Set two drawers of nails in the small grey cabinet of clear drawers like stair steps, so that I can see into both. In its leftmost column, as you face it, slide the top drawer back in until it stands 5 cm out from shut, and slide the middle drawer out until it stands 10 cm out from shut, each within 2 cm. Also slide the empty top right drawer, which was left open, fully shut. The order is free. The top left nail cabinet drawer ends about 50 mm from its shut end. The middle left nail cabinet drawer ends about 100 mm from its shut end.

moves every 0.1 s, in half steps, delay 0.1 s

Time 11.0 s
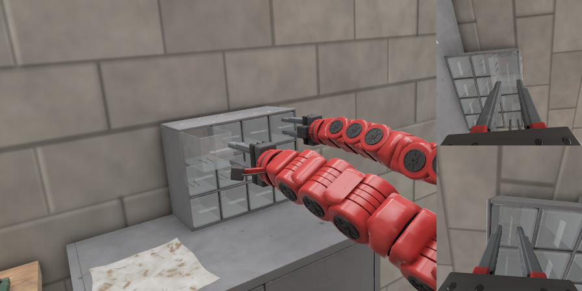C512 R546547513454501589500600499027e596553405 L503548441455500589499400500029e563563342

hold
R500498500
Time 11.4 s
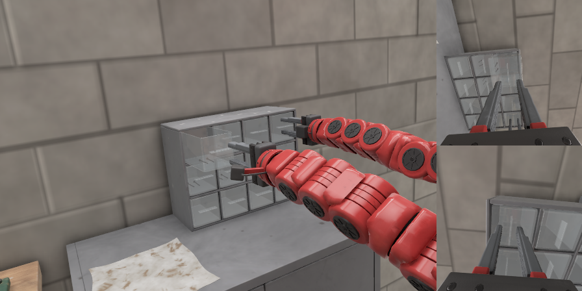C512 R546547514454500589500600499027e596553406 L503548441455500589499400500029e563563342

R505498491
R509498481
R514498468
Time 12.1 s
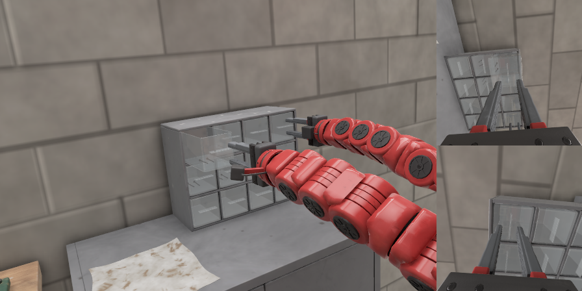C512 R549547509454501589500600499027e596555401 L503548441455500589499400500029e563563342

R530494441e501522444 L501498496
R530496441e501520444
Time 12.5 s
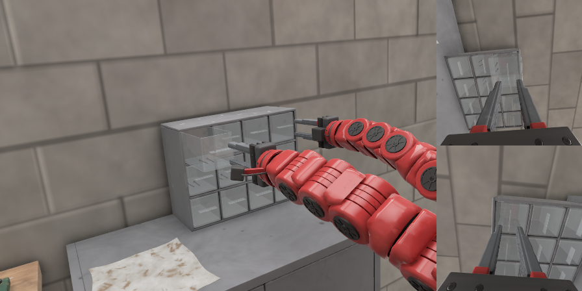C512 R554547499454501589500600499027e596559392 L503548440455500589499400500029e563563342

R525498449
R522496456
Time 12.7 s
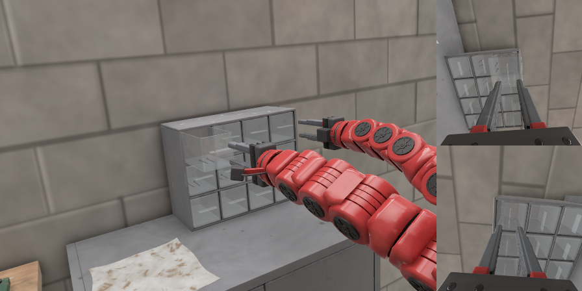C512 R556547495454501589500600499027e596560387 L503548440455500589499400500029e563563342

R517496462
hold
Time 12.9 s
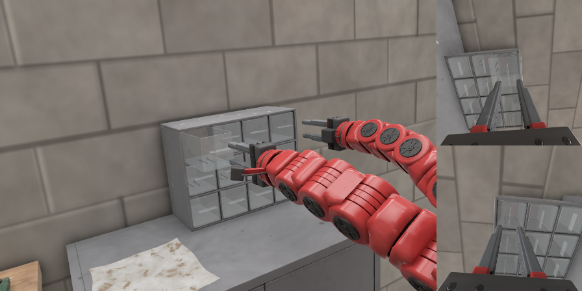C512 R558547492454501589500600499027e597562384 L503548440455500589499400500029e563563342

R504498484
hold
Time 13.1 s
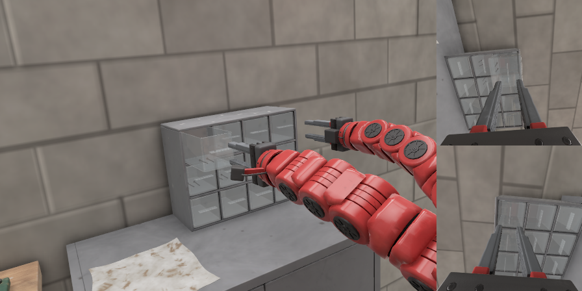C512 R559547490454501589500600499027e597562382 L503548440455500589499400500029e563563342

hold
hold
hold
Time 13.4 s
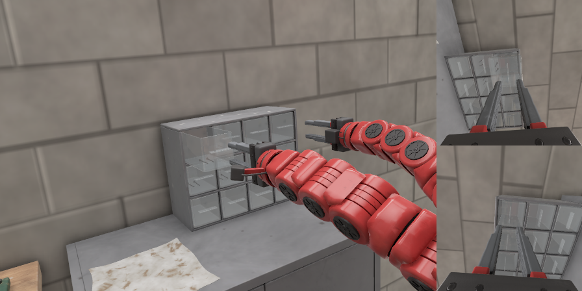C512 R559547489454501589500600499027e598563381 L503548440455500589499400500029e563563342

L498498502
L495498509
L488498519
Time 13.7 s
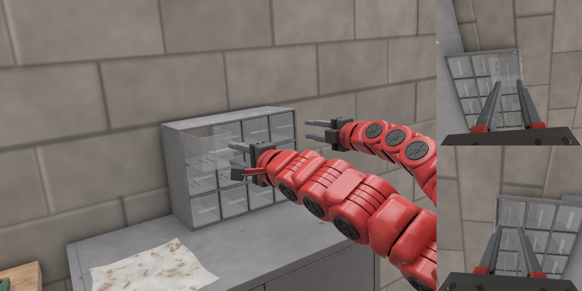C512 R559547489454501589500600499027e598563381 L503548440455500589499400500029e563563342

L483500526
L480500532
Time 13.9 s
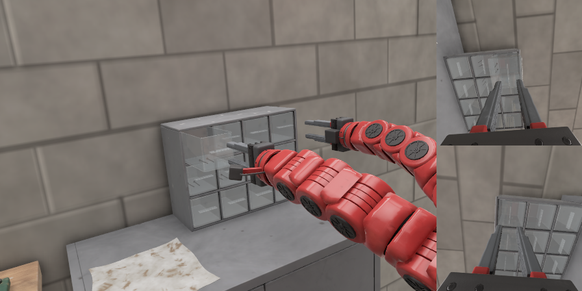C512 R559547489454501589500600499027e598563381 L502548442454500589500400500029e562563343

L479502538
L479500538
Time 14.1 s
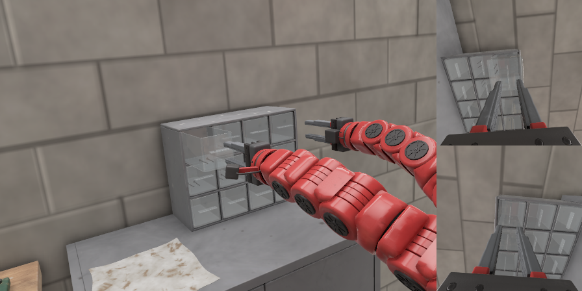C512 R559547489454501589500600499027e598563381 L501548444454500589500400500029e561563345

L481500534
L484500530
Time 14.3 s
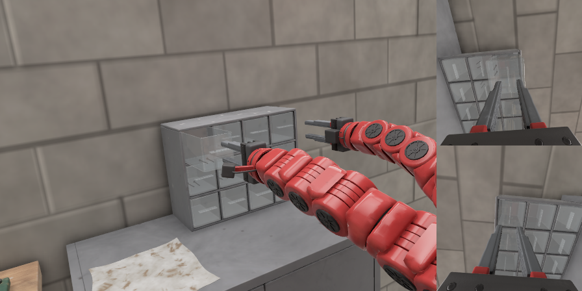C512 R559547489454501589500600499027e598563381 L499548448454500589500400500029e559563348

L488498527
L489496523
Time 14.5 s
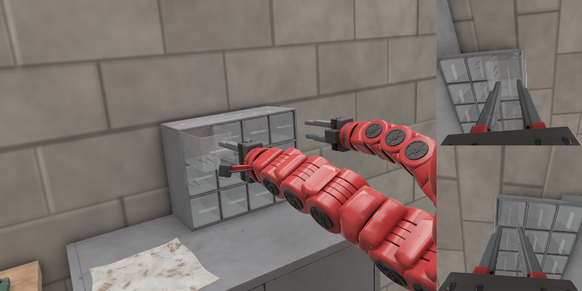C512 R559547489454501589500600499027e598563381 L498548450454500589499400500029e557562350

L490496517
L492498517
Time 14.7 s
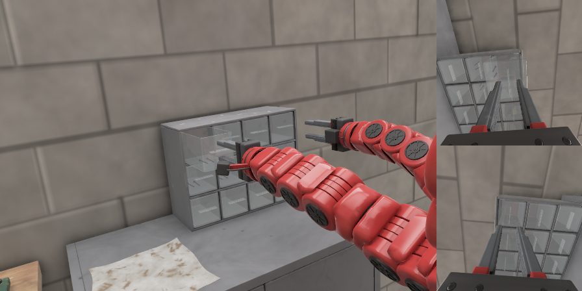C512 R559547489454501589500600499027e598563381 L496548453454500589500400500029e556562352

L492500517
L491498521
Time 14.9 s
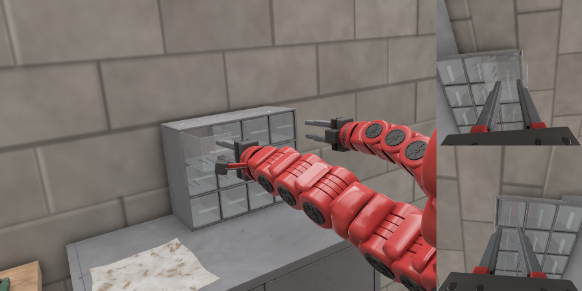C512 R559547489454501589500600499027e598563381 L496548454454500589500400500029e555561353

L491498523
L489496525
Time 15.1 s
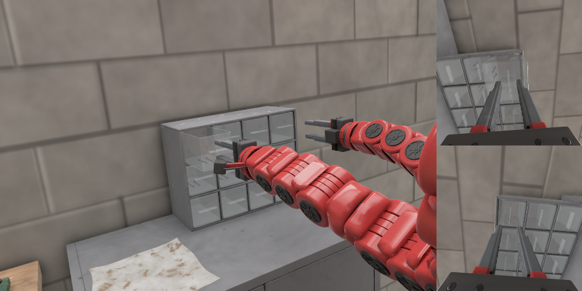C512 R559547489454501589500600499027e598563381 L495548456454500589500400500029e554561354

L487496524
L487496524
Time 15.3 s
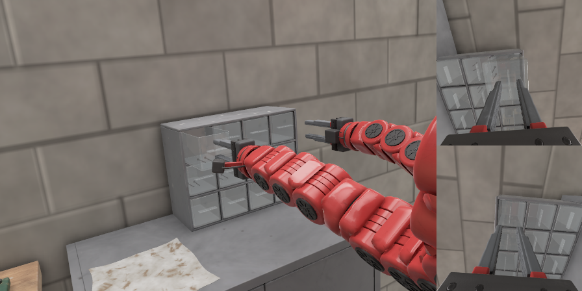C512 R559547489454501589500600499027e598563381 L494548458454500589500400500029e553560356

L489498525
L487500524
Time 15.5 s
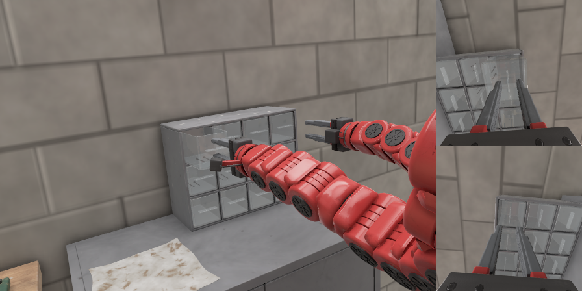C512 R559547489454501589500600499027e598563381 L493548459454500589500400500029e551560358

L485500524
L484500526
